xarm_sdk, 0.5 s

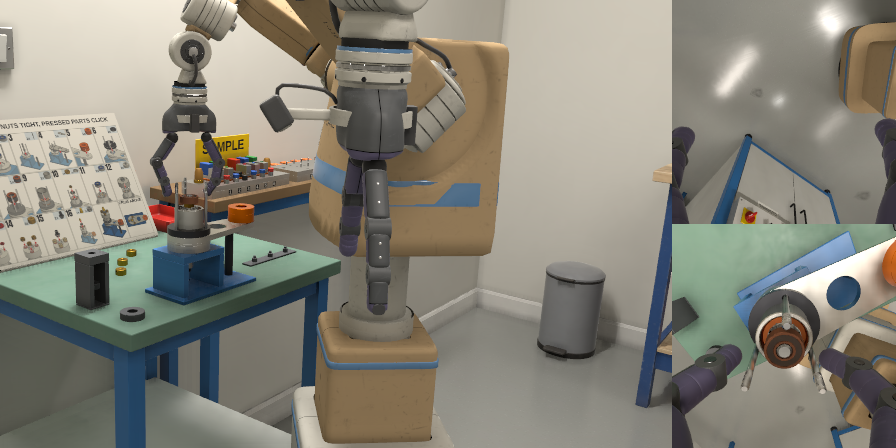R 324 -138 193, 0 0 -100, -96 -29 0, 56, tips 0 -39 146, 0 33 147. L 146 616 285, 0 0 -100, 0 -100 0, 126, tips 0 75 146, 0 -74 147. Base. Camera 257 1225 473, -14 -96 -24, -99 13 5
right.set_servo_cartesian([324.4, -137.7, 192.9, 179.9, -0.1, -73.0])
right.set_gripper_position(375)
right.move_thumb(0.0, -38.8, 145.9)
right.move_index(0.0, 33.4, 146.8)
left.set_servo_cartesian([146.0, 616.5, 285.3, 179.9, 0.1, 0.0])
left.set_gripper_position(850)
left.move_thumb(0.0, 74.6, 146.0)
left.move_index(0.0, -74.1, 146.5)
base.move(0.0, 0.0, 0.0)

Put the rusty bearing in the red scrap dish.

right.set_servo_cartesian([323.6, -137.4, 180.6, 180.0, 0.0, -73.0])
right.set_gripper_position(290)
right.move_thumb(0.0, -31.0, 145.9)
right.move_index(0.0, 31.1, 146.9)
left.set_servo_cartesian([146.2, 616.4, 285.3, 179.9, 0.2, 0.0])
base.move(-0.1, -0.1, 0.0)
